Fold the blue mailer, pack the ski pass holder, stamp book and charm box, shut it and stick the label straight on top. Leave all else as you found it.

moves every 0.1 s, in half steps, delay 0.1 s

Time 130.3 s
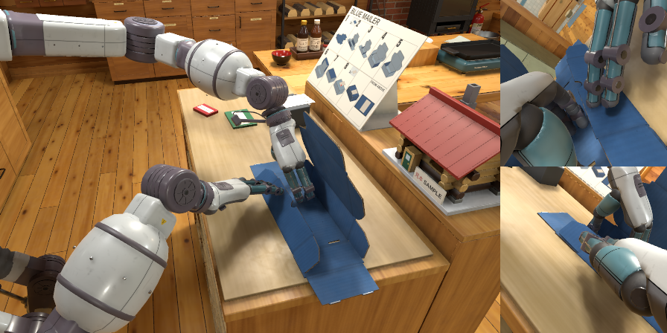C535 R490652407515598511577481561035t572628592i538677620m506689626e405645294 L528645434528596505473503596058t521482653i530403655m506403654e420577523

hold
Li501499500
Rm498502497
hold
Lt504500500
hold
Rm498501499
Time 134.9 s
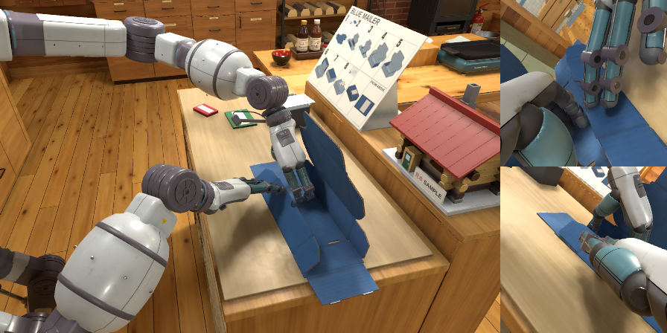C535 R491652407515598511577481561035t572628592i538677620m506690625e405645295 L528645434528596505473503596058t521481653i530403654m506403654e420577523

Rm499497504
hold
Lt503500501
hold
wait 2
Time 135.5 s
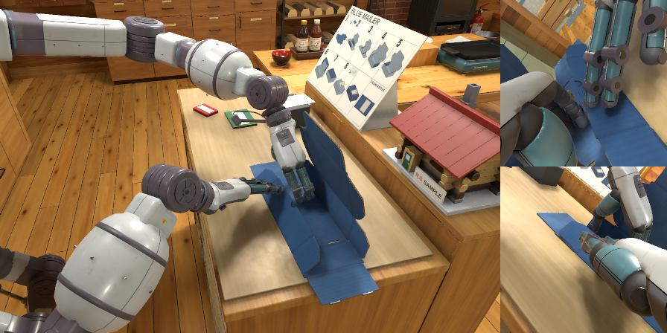C535 R491651407515598511577481561035t572628592i538677620m506690626e405645295 L528645434528596505473503596058t522481653i530403654m506403654e420576523

hold
hold
hold
Lt502500500
hold
Li500500501
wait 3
Li501500500
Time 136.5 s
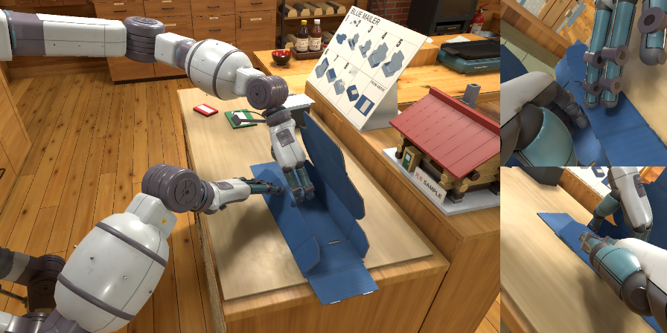C535 R491651407515598512577481561035t572628592i538677620m506689626e405645295 L528645434528596505473503596058t521481653i530403655m506403654e420577523

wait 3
Rm499497503 Lt502500500
hold
hold
Rm499497502
hold
hold
Rm498498503
Rm498499502 Li501500500
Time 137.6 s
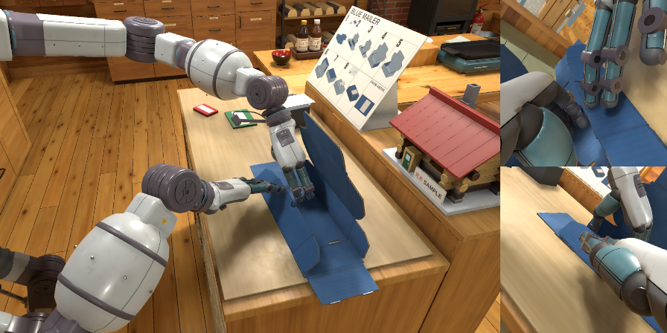C535 R491652407515598511577481561035t572628592i538677620m506689625e405645295 L528645434528596505473503596058t521481653i530403655m506403654e420576523

Rm498498503
Rm499497504
Lt502500500
Li501500500
hold
hold
hold
Lt502500500
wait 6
Rm499498502
hold
hold
Li501500500
Li501500500
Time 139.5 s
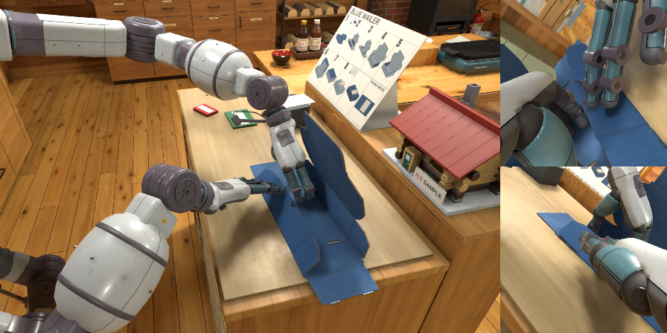C535 R491652407515598511577481561035t572628592i538677620m506690626e405645295 L528645434528596505472503596058t521481653i530403654m506403654e420576523

Li500500501
Li500500501
hold
Lt502499501
Li501500500
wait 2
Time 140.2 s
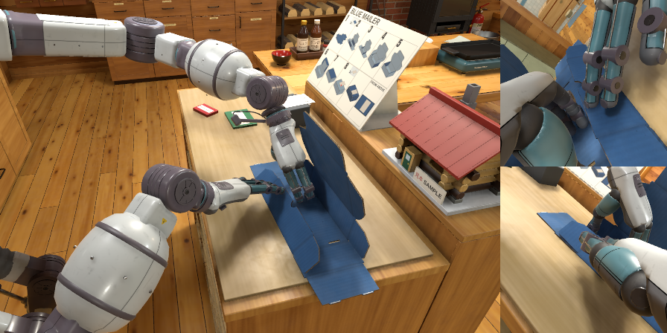C535 R491652407515598511577481561035t572628592i538677620m506690626e405645295 L528645434528596505473503596058t522481653i530403655m506403654e420577523

Li500500499
R498502499
R488492495 Lt502500500
R477486494
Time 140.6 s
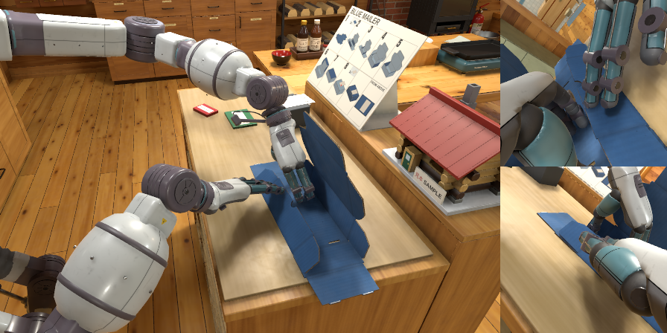C535 R490651407515598511577481561035t572628592i538677620m506690626e405645294 L528645434528596506472502596058t521481654i530403654m506403654e420576523

R470486492
R467492489 Lt502500500
R466500489 Li501500501
R466508491
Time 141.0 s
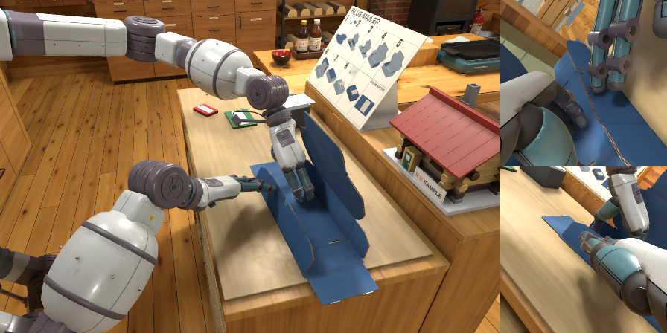C535 R483648404514598511577482561034t572628592i538677620m506688627e401644291 L528645434528596506473502596058t521481653i530403654m506403654e420576523

R469514493
R473512493m500501499
R486508496m501502498
hold
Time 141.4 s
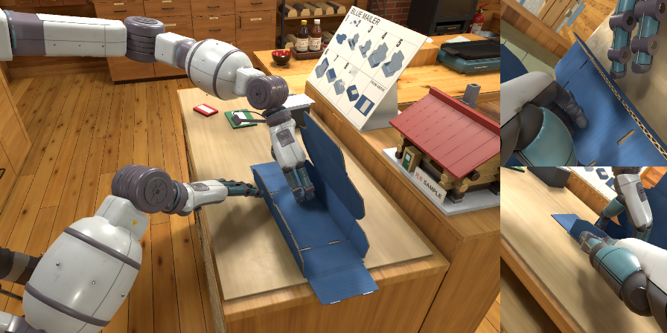C535 R477650403514598511577482561034t572628592i538677620m505688628e398645288 L528645434528596505473503596058t522481653i530403655m506403654e420576523

hold
hold
R497500489 L501500502t501503499i500497500m500497500
R491500471500498500500 L497486503498500501500t501508499i500492500m500494500
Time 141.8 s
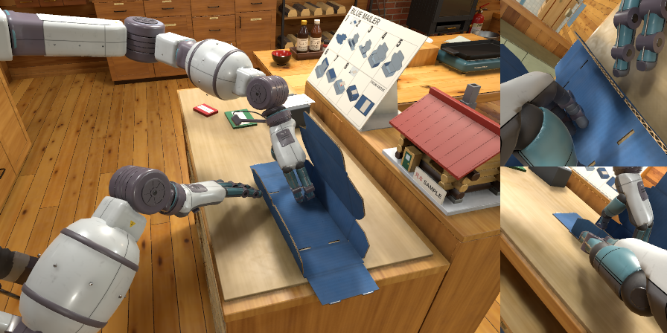C535 R477650403514599511577483561035t572628592i538677620m506689626e397644287 L528645434528596505473503596058t522481653i530403655m506403654e420576523

R487496456500494500500 L489470514491498498500t500512500i500488500m500491500
R484490446500492500500 L478462525482496497500t499511500i500489500m500489500
R483486444500492500500 L469470543477494494500t499510501i500490500m500489500e445514560
R486486446500492500500 L461482551476494497500t499510500i500491500m500489500
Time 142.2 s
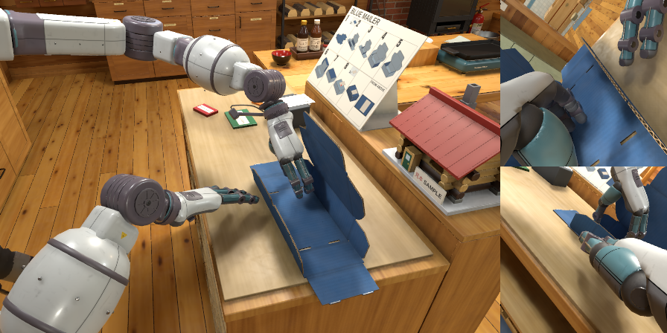C535 R474649393513598511575482564035t572628592i538677620m506689626e392637275 L525639437529596498471511595082t522493653i530390655m506392654e413577531

R495486443501492502500 L468490553475490501500t500511500i500490500m500489500
R503484441501494504500 L475496549473486506500t500510500i500491500m500490500
R513482440509500508500 L480496544471482509500
R518482442517506514500 L481496541472480511500
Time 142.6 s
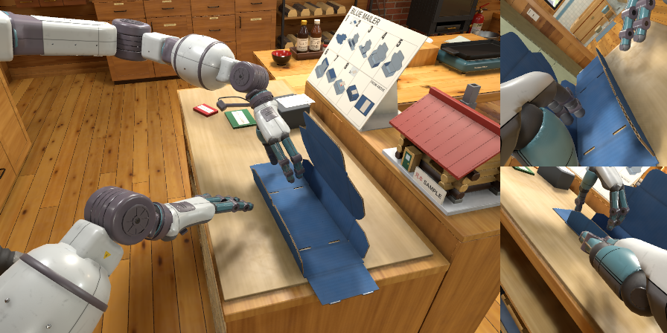C535 R473646383512598512572482568035t572628592i538677620m506689626e389628265 L519637446529594485464525590105t521505653i530379655m506380655e403582540

R525480444520510517500 L484498538472482512500e458520527
R528480446520512517500 L488500535472482512500
R530480447520512517500 L491502532474482512500
R528482448520512517500 L492502528474482512500
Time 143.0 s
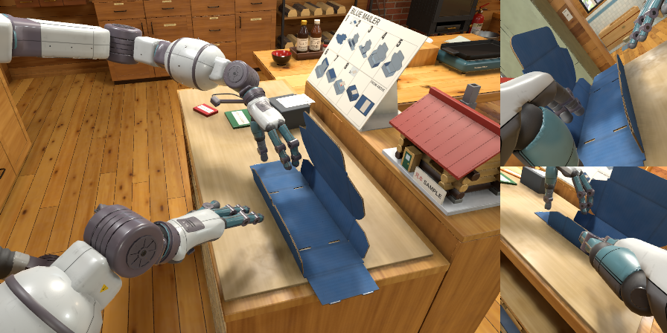C535 R477641372503597525577482561035t572628592i538677620m506689626e384619256 L516636454525592470450538578110t521508653i530377655m506377654e394586546

R527482452522512516500 L494500523474482512500
R527486457522512516500 L495504518474482512500
R531490464522510516500 L496504516475482514500
R534496469522508516500 L496506514476482518500
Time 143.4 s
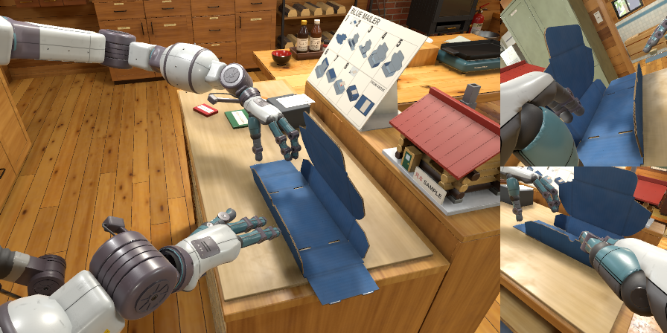C535 R483637361494591542585483550035t572628592i538677620m506689626e380615252 L514636458521587455435547560110t521508653i530377655m506377654e386593549

R544498472522506516500 L498506513476482518500
R551500476522506516500 L500506513476482518500
R559500480521506515500 L500506513478480517500e486502508
R562500484521506515500 L499506511478482517500e488498508
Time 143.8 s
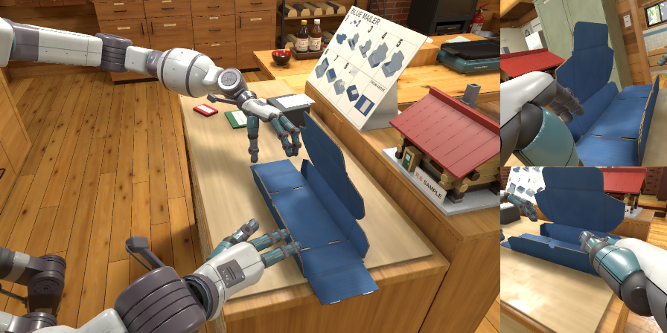C535 R491636357486583554588485545035t572628592i538677620m506689626e382617254 L513637460518581445424547545110t521508653i530377655m506377654e383595549

R562500485521506515500 L499504511478482517500
R564500489519506515500 L500504508476482518500
R563500496519504515500 L502504506476482518500
R563498502520504513500 L502506506478482517500
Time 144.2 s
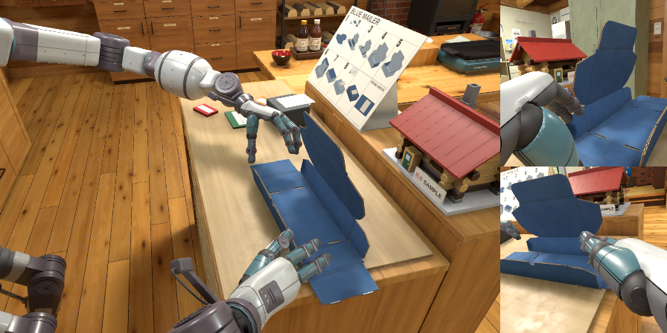C535 R505635354479570568592490539035t572628592i538677620m506689626e392624263 L513637462515572433412541524110t521508653i530377655m506377654e380595551

R562502506518506511500 L502506506478482517500
R561504509516506510500 L501506504478482517500
R561506509513504509500 L501506504476480518500
R557510510513504509500 L501504504476480518500
